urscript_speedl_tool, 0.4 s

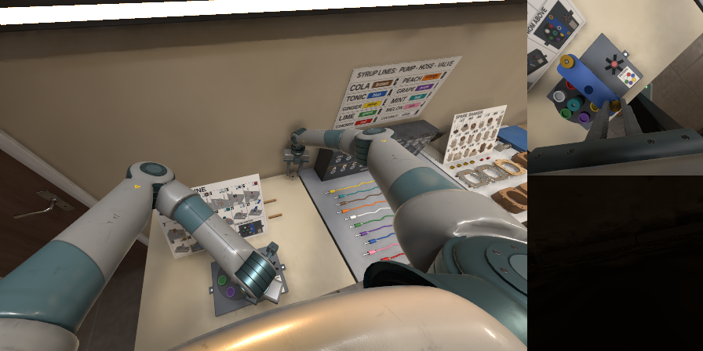R 166 762 654, 0 100 0, 100 0 -6, 48. L -17 679 82, 1 100 1, 93 0 -36, 25. Base. Camera 814, 0 77 64, 100 0 0

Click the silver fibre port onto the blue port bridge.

speedl(in_tool([0.000, 0.000, 0.000, 0.00, 0.00, 0.00]), a=5) # right
rq_move(159) # right
speedl(in_tool([0.000, 0.000, 0.000, 0.00, 0.00, 1.77]), a=5) # left
rq_move(224) # left
set_base([0.000, 0.000, 0.000])
